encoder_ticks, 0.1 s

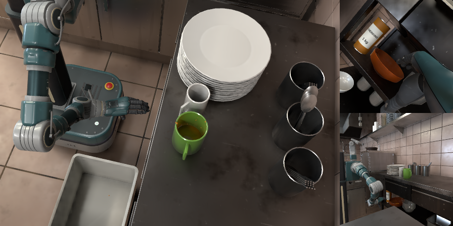R joints 21 66 -99 113 100 58 -58, 332 -166 136, 59 14 -80, 71 38 59, 96, tips 15 -13 123, 21 105 125, 4 106 126, -13 107 122, -28 104 102. Torso joints 555. Camera 505 -822 1485, -2 45 -89, 98 20 8
2282,2796,924,3338,3187,2706,1393,96,15,-13,123,21,105,125,4,106,126,-13,107,122,-28,104,102,555

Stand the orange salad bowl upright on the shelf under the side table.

2281,2798,923,3341,3185,2707,1393,96,15,-13,124,21,106,125,4,107,126,-12,106,122,-29,105,102,555
